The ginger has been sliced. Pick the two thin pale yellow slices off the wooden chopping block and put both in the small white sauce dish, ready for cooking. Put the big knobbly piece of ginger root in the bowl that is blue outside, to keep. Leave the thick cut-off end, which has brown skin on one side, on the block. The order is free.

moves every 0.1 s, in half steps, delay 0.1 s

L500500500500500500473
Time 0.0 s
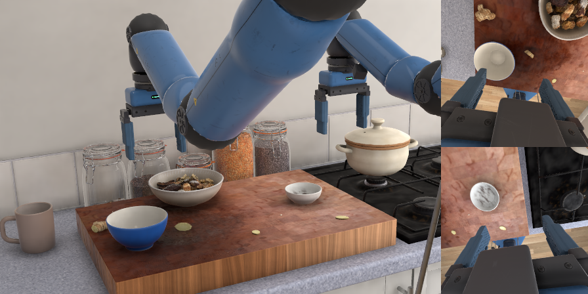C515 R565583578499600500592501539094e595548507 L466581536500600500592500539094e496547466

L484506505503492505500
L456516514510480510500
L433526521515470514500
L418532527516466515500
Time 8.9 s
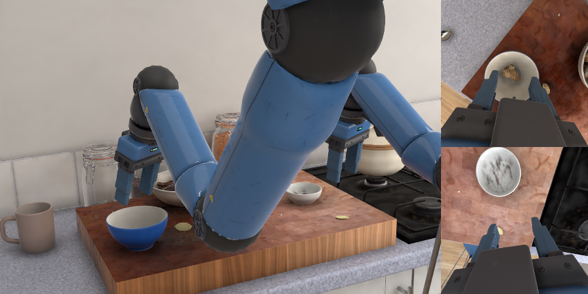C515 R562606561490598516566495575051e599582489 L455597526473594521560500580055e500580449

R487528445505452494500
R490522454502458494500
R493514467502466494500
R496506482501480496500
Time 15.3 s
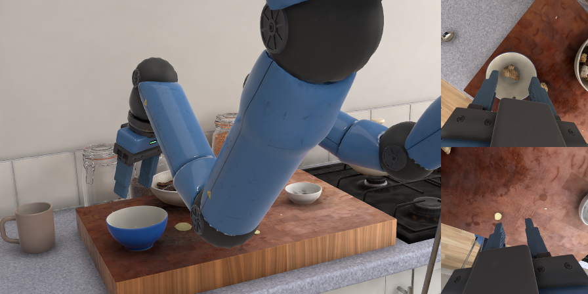C515 R517610539499600499555501584038e574570486 L454595526473594520560500580055e500579451

R486510476
R497502495
hold
hold
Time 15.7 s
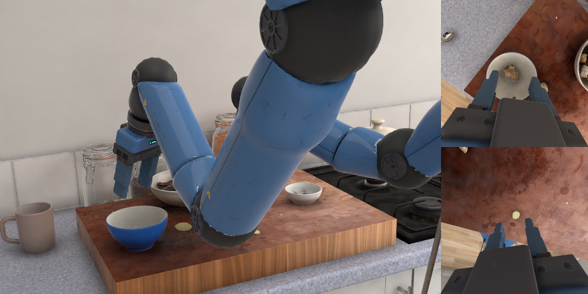C515 R513612533499600500560501580038e573571482 L454595526473594521560500580055e500579451

R500522500500510500500
R500544497500520500500
R500548497500524500500
R500542500500522500500
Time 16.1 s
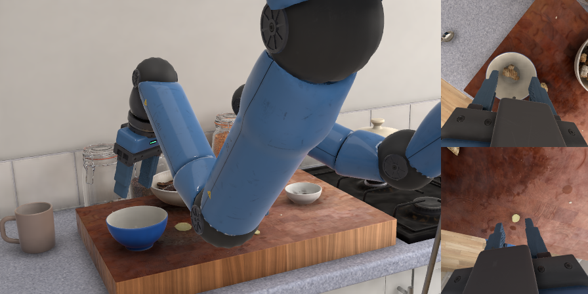C515 R513618533499600499568501574038e573572482 L454595526473594521560500580055e500579451

R503534500
R503522500
R503510500
hold
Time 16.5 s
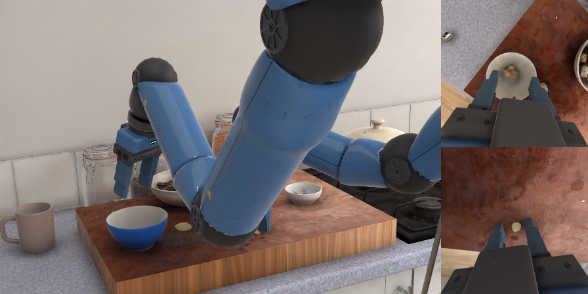C515 R513624533499600499573501568038e574573481 L454595526473594521560500580055e500579451

R500504500500502500500
hold
hold
R500504500500498500463
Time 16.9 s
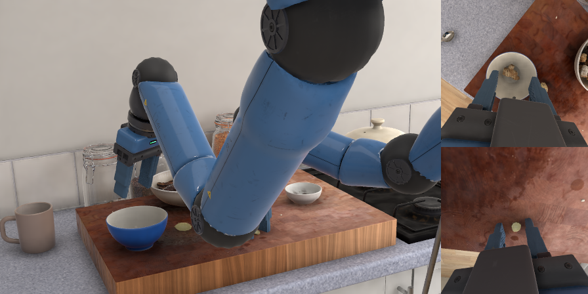C515 R513624533499600500574501568038e574573481 L454595526473594521560500580055e500579451

hold
R500504500500500500500
hold
hold
hold
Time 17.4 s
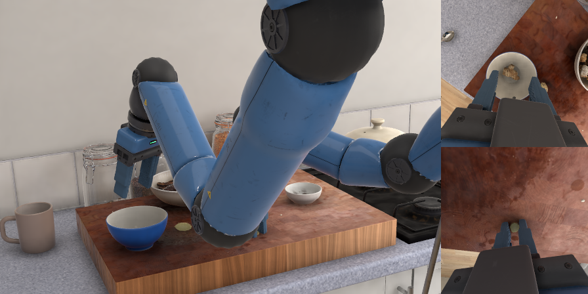C515 R513624533499600500573501568015e574573481 L454595526473594521560500580055e500579451

hold
hold
R510482513
R522462530
R537458554
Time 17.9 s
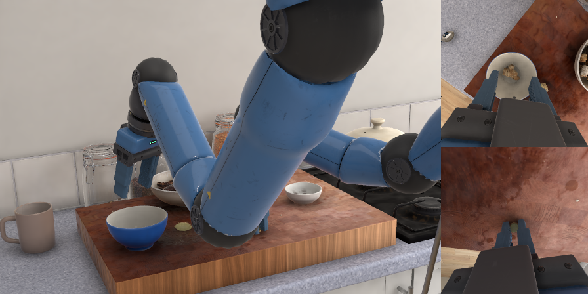C515 R515622535499600500573501568015e574573482 L454595526473594521560500580055e500579451

R549470571
R555482579
R557488583
R558490581
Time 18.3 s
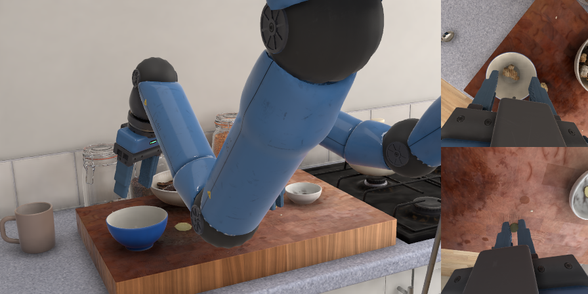C515 R525616551499600499573501568015e577569490 L454595526473594521560500580055e500579451

R557488580
R554488577
R552490573
R543492562
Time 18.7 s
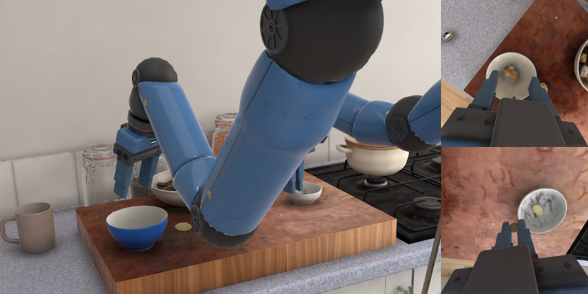C515 R538614568499600499573501568015e582562501 L454595526473594521560500580055e500579451

R531494545
R516496522
hold
hold
